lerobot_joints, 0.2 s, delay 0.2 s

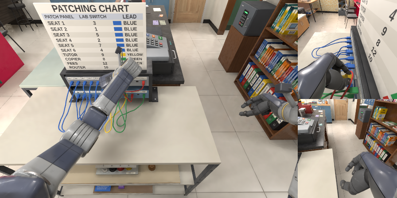R joints 77 36 -41 114 47 -91 34, 458 -367 1061, 28 45 -85, 85 -53 0, 15, tips 15 26 124, 15 68 126, 6 43 74, -10 40 66, -21 39 60. L joints -2 58 -33 52 -19 -100 137, 684 201 1001, 60 9 -80, 26 -96 9, 0, tips 9 -38 124, 16 -59 127, 7 -46 63, -10 -44 56, -22 -42 51. Torso joints 632. Base. Head 0 47. Camera 113 -1 1493, 68 0 -73, 0 -100 0
{"right_j1.pos": 76.8, "right_j2.pos": 35.6, "right_j3.pos": -41.2, "right_j4.pos": 113.8, "right_j5.pos": 47.5, "right_j6.pos": -90.7, "right_j7.pos": 33.7, "right_grip.pos": 16, "right_thumb_x.pos": 15.3, "right_thumb_y.pos": 25.6, "right_thumb_z.pos": 124.3, "right_index_x.pos": 15.3, "right_index_y.pos": 68.2, "right_index_z.pos": 125.6, "right_middle_x.pos": 6.4, "right_middle_y.pos": 43.4, "right_middle_z.pos": 74.0, "right_ring_x.pos": -9.7, "right_ring_y.pos": 40.0, "right_ring_z.pos": 65.9, "right_little_x.pos": -21.4, "right_little_y.pos": 38.9, "right_little_z.pos": 59.6, "left_j1.pos": -1.6, "left_j2.pos": 58.3, "left_j3.pos": -33.5, "left_j4.pos": 51.9, "left_j5.pos": -18.7, "left_j6.pos": -100.4, "left_j7.pos": 137.0, "left_grip.pos": 0, "left_thumb_x.pos": 8.6, "left_thumb_y.pos": -37.8, "left_thumb_z.pos": 124.3, "left_index_x.pos": 16.2, "left_index_y.pos": -58.6, "left_index_z.pos": 126.9, "left_middle_x.pos": 6.6, "left_middle_y.pos": -45.6, "left_middle_z.pos": 62.5, "left_ring_x.pos": -10.1, "left_ring_y.pos": -43.7, "left_ring_z.pos": 55.8, "left_little_x.pos": -21.7, "left_little_y.pos": -42.1, "left_little_z.pos": 51.0, "t1.pos": 631.9, "forward.pos": 0.0, "left.pos": 0.0, "turn_left.pos": 0.0, "pan.pos": 0.0, "tilt.pos": 47.0}

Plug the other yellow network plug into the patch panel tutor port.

{"right_j1.pos": 76.8, "right_j2.pos": 35.5, "right_j3.pos": -41.2, "right_j4.pos": 113.9, "right_j5.pos": 47.5, "right_j6.pos": -90.7, "right_j7.pos": 33.7, "right_grip.pos": 16, "right_thumb_x.pos": 15.1, "right_thumb_y.pos": 25.4, "right_thumb_z.pos": 124.3, "right_index_x.pos": 15.0, "right_index_y.pos": 67.8, "right_index_z.pos": 125.5, "right_middle_x.pos": 6.4, "right_middle_y.pos": 43.5, "right_middle_z.pos": 74.1, "right_ring_x.pos": -9.7, "right_ring_y.pos": 40.0, "right_ring_z.pos": 65.8, "right_little_x.pos": -21.0, "right_little_y.pos": 39.2, "right_little_z.pos": 58.9, "left_j1.pos": -2.1, "left_j2.pos": 58.7, "left_j3.pos": -32.6, "left_j4.pos": 51.9, "left_j5.pos": -18.5, "left_j6.pos": -102.2, "left_j7.pos": 138.2, "left_grip.pos": 0, "left_thumb_x.pos": 18.1, "left_thumb_y.pos": -68.1, "left_thumb_z.pos": 110.9, "left_index_x.pos": 21.8, "left_index_y.pos": -26.5, "left_index_z.pos": 111.4, "left_middle_x.pos": 6.6, "left_middle_y.pos": -45.6, "left_middle_z.pos": 62.5, "left_ring_x.pos": -10.2, "left_ring_y.pos": -43.7, "left_ring_z.pos": 55.5, "left_little_x.pos": -21.3, "left_little_y.pos": -42.1, "left_little_z.pos": 51.3, "t1.pos": 631.8, "forward.pos": -0.1, "left.pos": 0.0, "turn_left.pos": 0.0, "pan.pos": -0.2, "tilt.pos": 46.9}
